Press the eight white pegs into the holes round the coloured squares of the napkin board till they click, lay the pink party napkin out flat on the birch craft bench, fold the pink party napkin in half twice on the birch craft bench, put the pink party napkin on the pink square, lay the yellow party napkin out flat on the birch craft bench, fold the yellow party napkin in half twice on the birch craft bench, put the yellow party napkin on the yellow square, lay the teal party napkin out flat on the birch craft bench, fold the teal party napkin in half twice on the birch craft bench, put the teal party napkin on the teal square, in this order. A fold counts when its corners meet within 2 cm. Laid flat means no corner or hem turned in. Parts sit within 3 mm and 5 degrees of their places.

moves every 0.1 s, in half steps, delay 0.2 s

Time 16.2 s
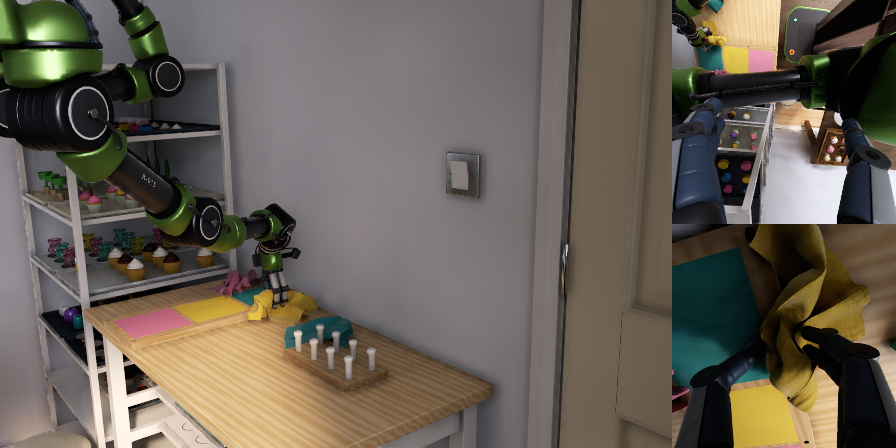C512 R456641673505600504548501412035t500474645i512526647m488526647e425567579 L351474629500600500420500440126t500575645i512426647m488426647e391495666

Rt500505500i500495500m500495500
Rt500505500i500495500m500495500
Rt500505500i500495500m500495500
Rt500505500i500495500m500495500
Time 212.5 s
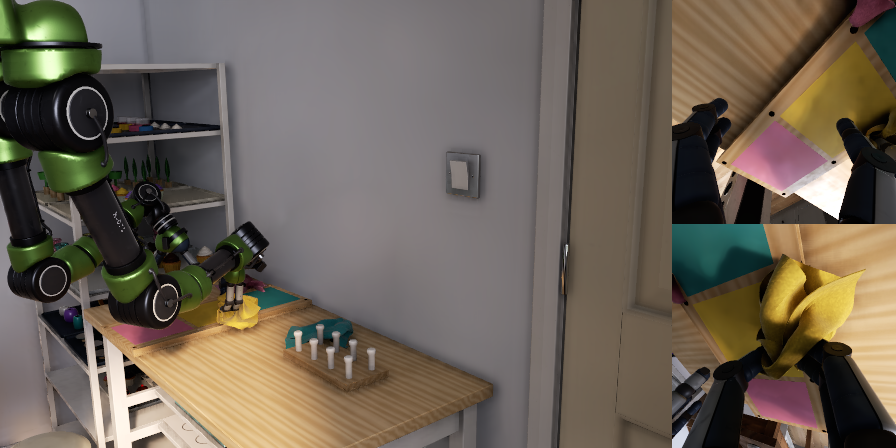C512 R429637650480595524545531416000t500491646i512503644m488502645e409596544 L391628671500600500597500475120t500569646i512432647m488432647e332603608

L485512403500522500500
L491514400500524502500
L494514399500524500500
L494514399498524500500
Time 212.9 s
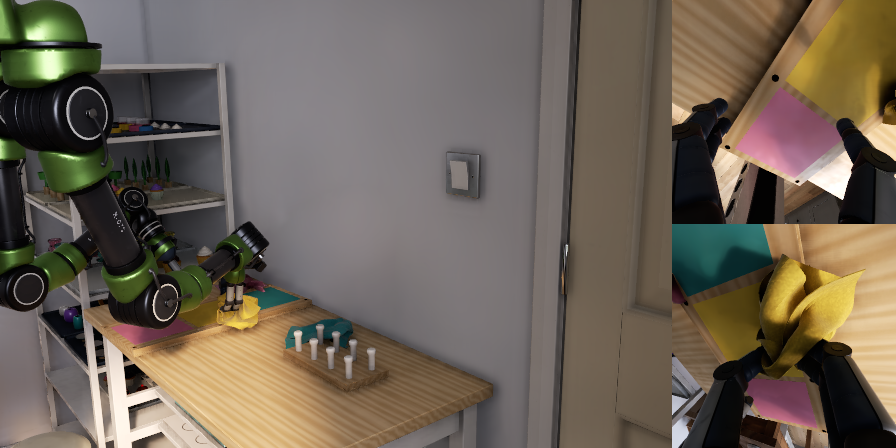C512 R429637650480595524545531416000t500491646i512503644m488502645e409596544 L386630656500600501594500465120t500569646i512432647m488432647e325604596

L495520403498524500500
L496530409498522500500
L496540436
L497542465500508500500
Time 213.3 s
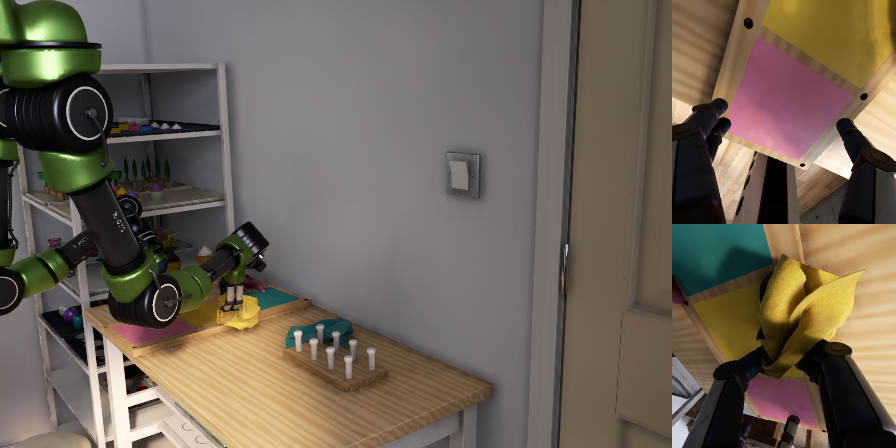C512 R429637650480595524545531416000t500491646i512503644m488502645e409596544 L386633640500600500588500452120t500569646i512432647m488432647e316602587

L499532485
hold
hold
hold
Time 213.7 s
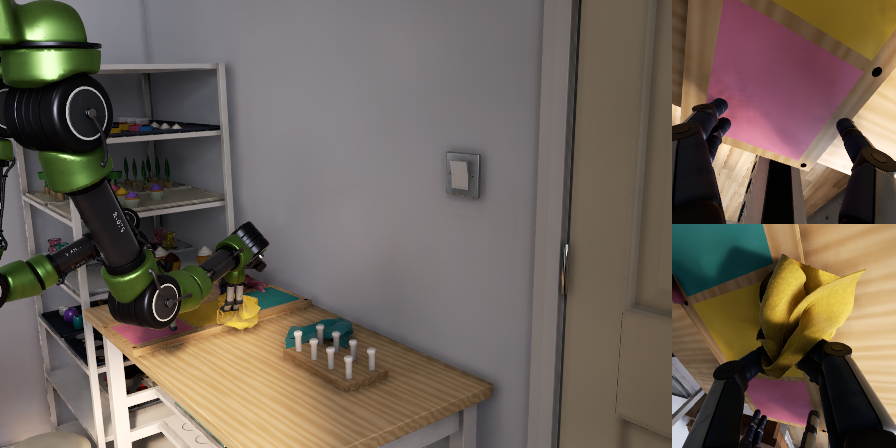C512 R429637650480595524545531416000t500491646i512503644m488502645e409596545 L385639633500600500585500448120t500569646i512432647m488432647e310601583

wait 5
L500504500
L500510500
L500514500
L498516498
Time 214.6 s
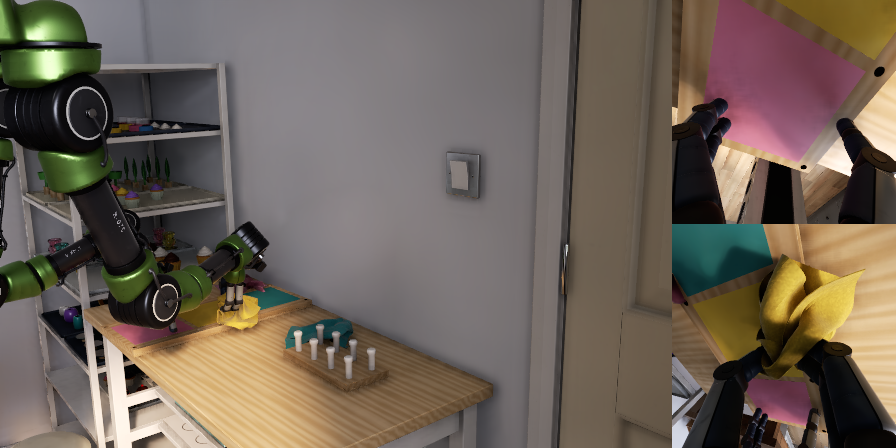C512 R429637650480595524545531416000t500491646i512503644m488502645e409596544 L386640633500600500585500448120t500569646i512432647m488432647e310601583

L498518498
L498518498
L498520498
L498524498i500501500
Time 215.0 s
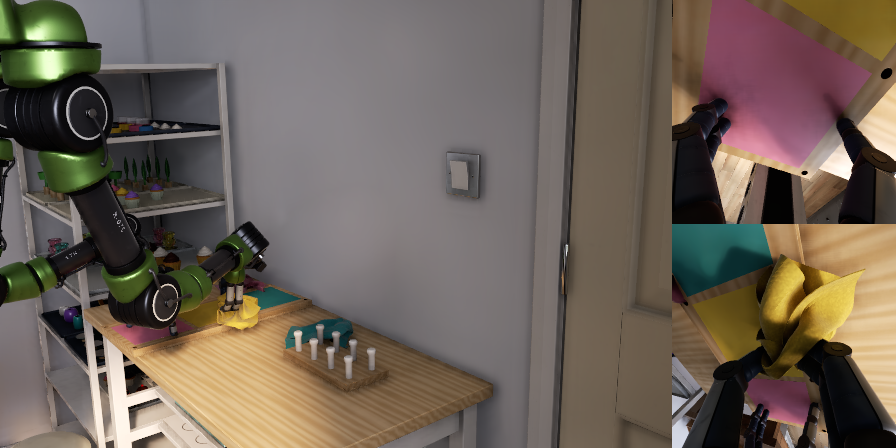C512 R429637650480595524545531416000t500491646i512503644m488502645e409596544 L386642634500600500585500448120t500569645i512431647m488432646e310601583

L498526500
L496530499498500500500
L496530499i500502501
Li500503501
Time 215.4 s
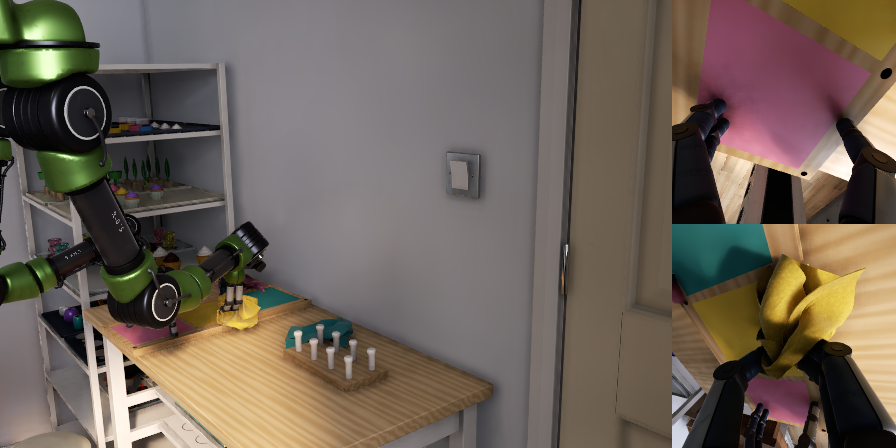C512 R429637650480595524545531416000t500491646i512503644m488502645e410596545 L386642633500600501585500448121t500569645i512431646m488431646e310601583

L496532499m500502501
hold
Lm500502502
Li500504502
Lm500503502
hold
Lt500500501m500503502
Li500505502
hold
Lm500503502
Li500505501
hold
Li500506501m500504501
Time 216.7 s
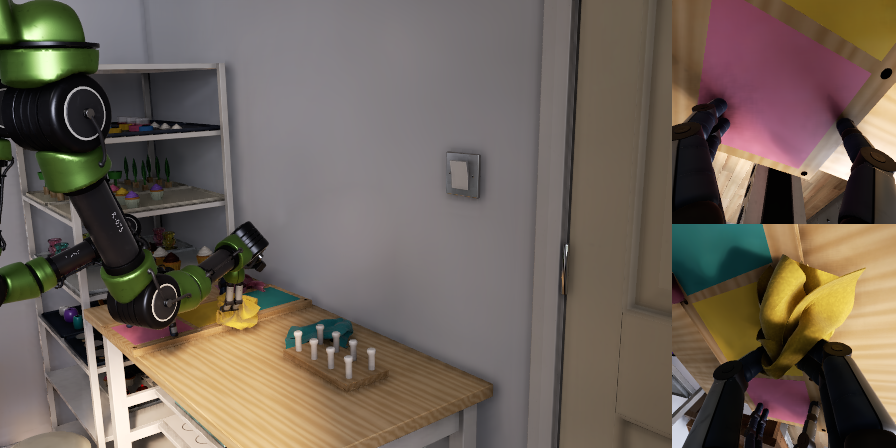C512 R429636649480595524545531416000t500491646i512503644m488502645e410596545 L386642633500600501585501448120t500569646i512432647m488431647e310601583

hold
hold
hold
Lm500504502
Lt500499500
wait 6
Lm500505502
Li500506502
hold
hold
hold
Lt500498501m500505503
hold
Li500506503
Lm500506502
hold
Li500505502
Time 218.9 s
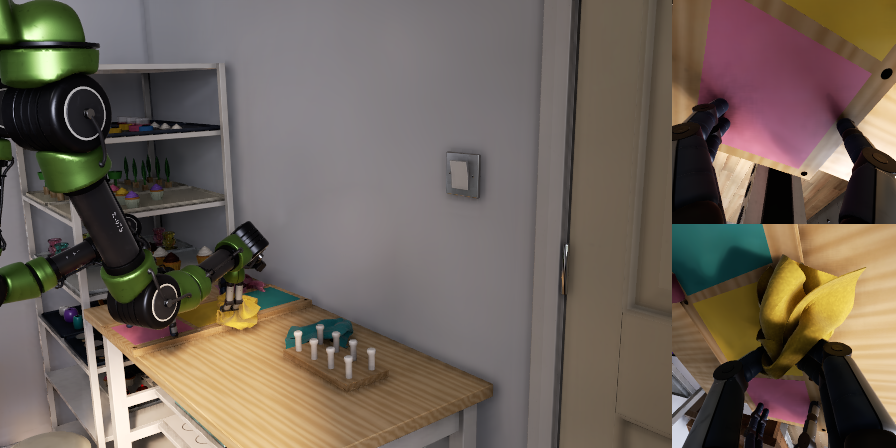C512 R429636649480595525545531416000t500491646i512503644m488502645e410596545 L386642633499600501585501448120t500569645i512432647m488431647e310601584

hold
hold
Li500505501
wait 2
R498502502
R496502499 Lm500507501
R494502499
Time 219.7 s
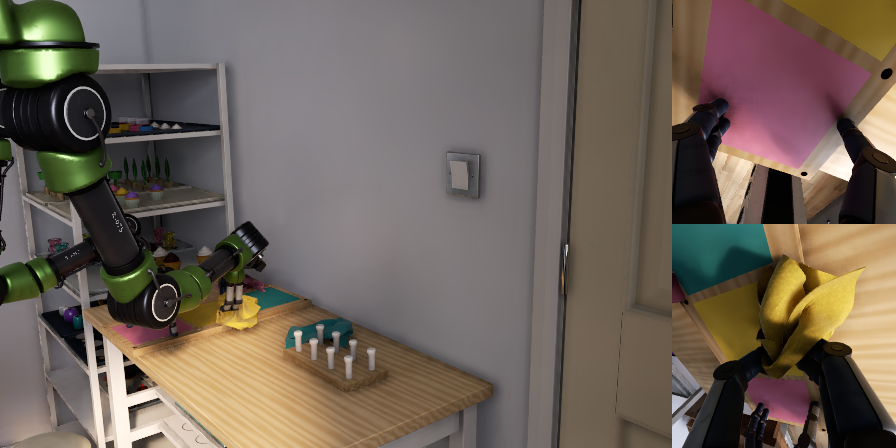C512 R429636649480595524545531416000t500491646i512503644m488502645e410596545 L386642633500600501585501448120t500569645i512432647m488431647e310601583

R494502499
R494502499 Lt500498502
R494502499 Lt500497502i500504502m500507502
R494500501
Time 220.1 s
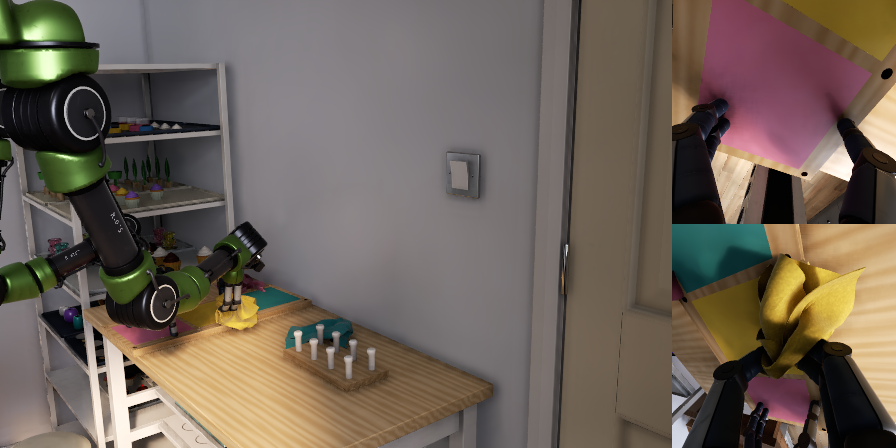C512 R428637649480595525545531416000t500491646i512503644m488502645e409596544 L386642633500600501585501448120t500570645i512432646m488432646e310601583

R494500501
R494500501 Lt500497501
R494502499
R495502497 Lm500507503
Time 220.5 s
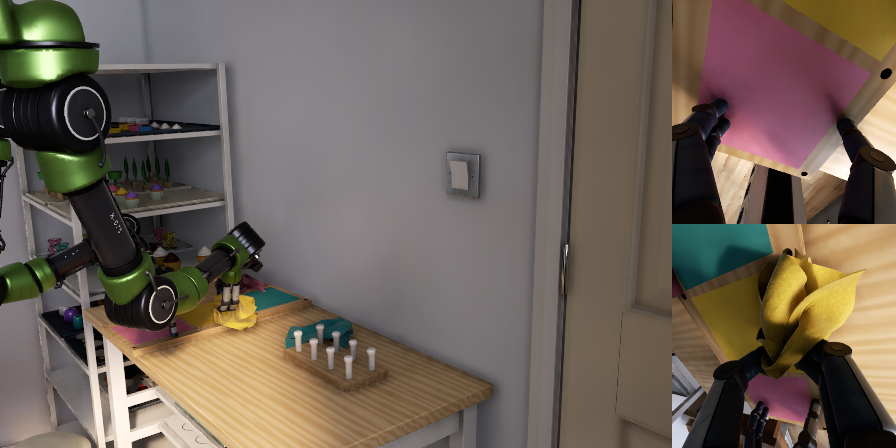C512 R427636649480595525545531416000t500491646i512503644m488502645e409597544 L386642633500600501585500448120t500569646i512432646m488432646e310601583

R495502497
R495502497 Lm500508503
R492502498
R492500498
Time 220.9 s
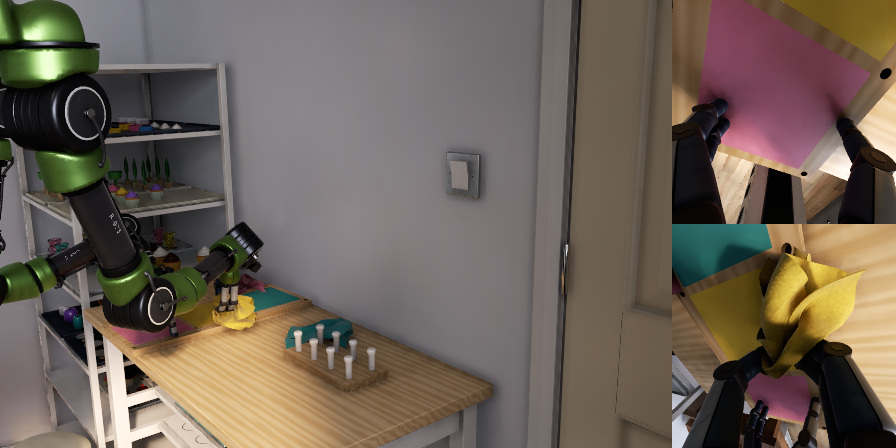C512 R426636648480595525545531416000t500491647i512503644m488502645e408597543 L386642633500600501585501448120t500569646i512432647m488431646e310601583

R492500498 Lt500497500
R492500500
R492500500
R492500500
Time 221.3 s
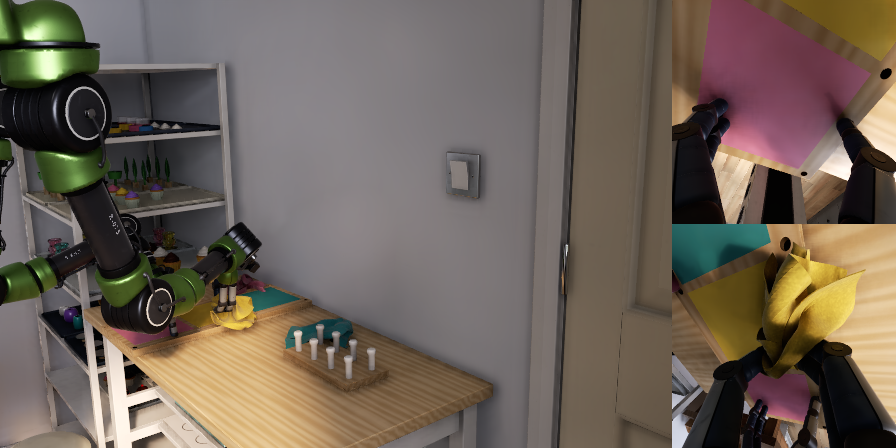C512 R425637648480595525545531416000t500491647i512503644m488502645e407597542 L386642633500600501585501448120t500569645i512432647m488431647e310601583

R490500498 Lm500509502
R490500500
R488500500 Lt500497502
R488500500 Lm500510503
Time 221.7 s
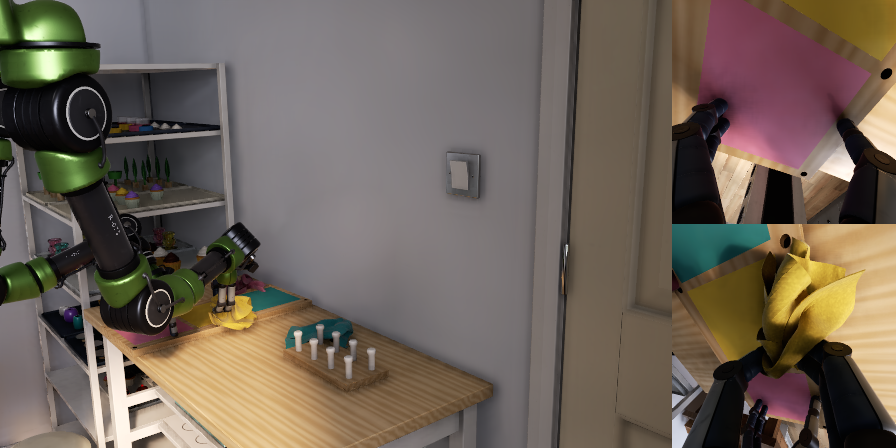C512 R424636647481595525545531416000t500491646i512503644m488502645e407598541 L386642633499600501585501448120t500569645i512432647m488431646e310601583

R488500498
R488500498
R486500497
R484500499
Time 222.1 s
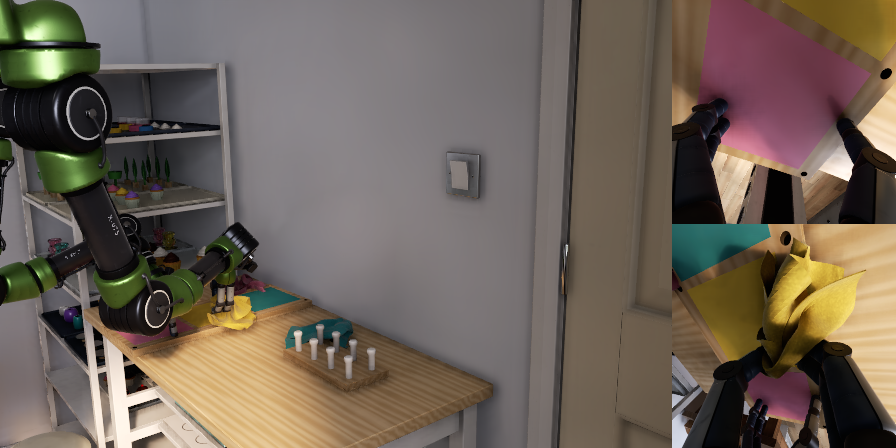C512 R424636647481595525545531416000t500491646i512503644m488502645e407598541 L386642633500600501585501448120t500569645i512432647m488431646e310601583

R484500499
R482502498 Li500505502m500511503
R482502498
R480500496 Lt500498502
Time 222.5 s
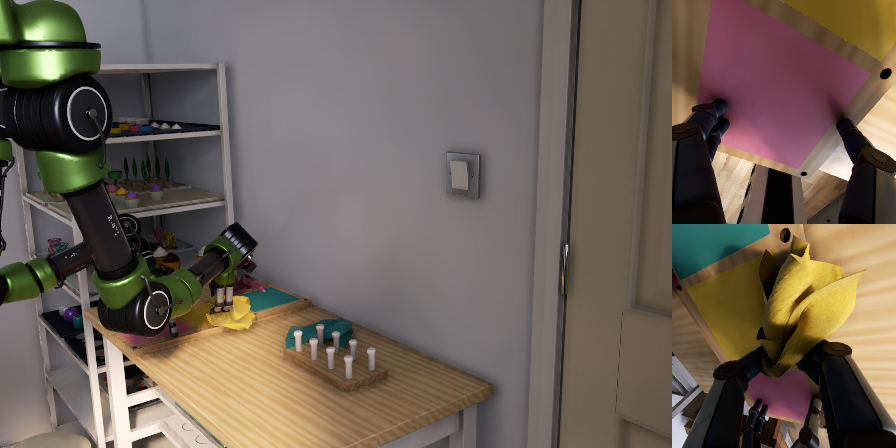C512 R423636647482595525545531416000t500491646i512503644m488502645e406598540 L386642633500600501585501448120t500569645i512432646m488431646e310601583

R480500496
R478500496
R478500496 Lt500498501m500512503
R478500496 L498532500t500499500m500508502
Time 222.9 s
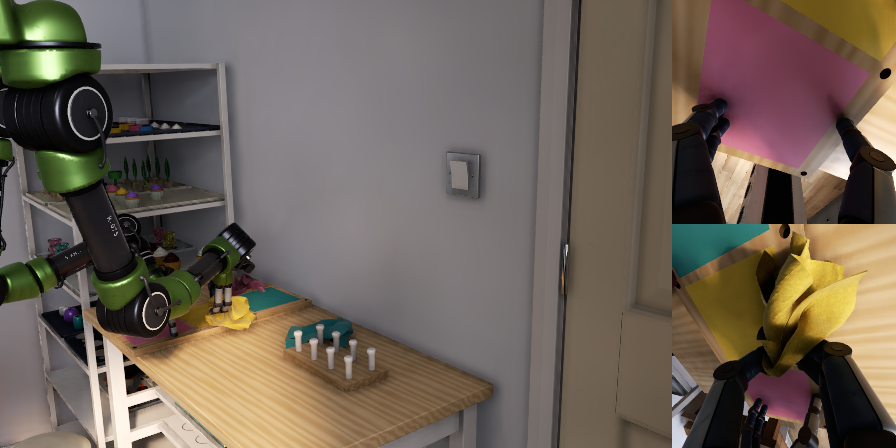C512 R423637646482595525545531416000t500491646i512503644m488503645e406598540 L386642633500600501585500448120t500569646i512432647m488431646e310601583

R476500495 Lt500495501i500506502m500507502
R476500495 Lt500490502i500509502m500510502
R474500495 Lt500489503i500511503m500511503
R474500495 Lt500492502i500509502m500510502
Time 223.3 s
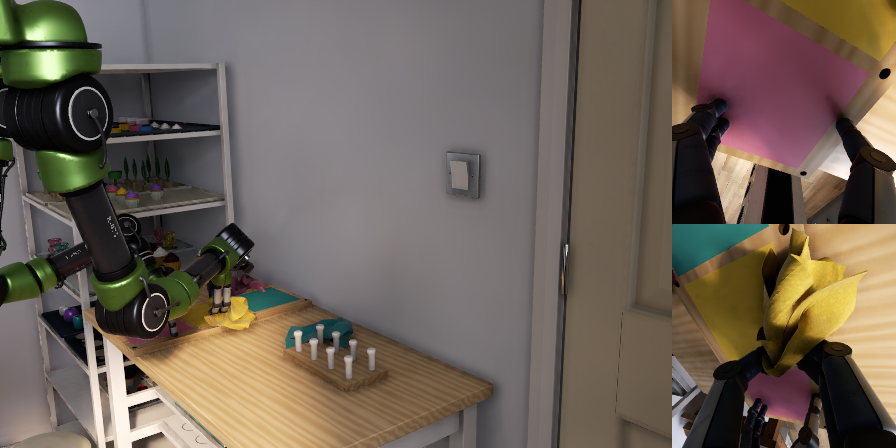C512 R422637646482595525545531416000t500491646i512503644m488503646e405599539 L386642633500600501585500448120t500568646i512431646m488431646e310601583

R473500495 Lt500494501i500508502m500508502
R471500494 Lt500496501i500506502m500507502
R471500494 Lt500497501i500505502m500506502
R471500494 Lt500498501m500505502
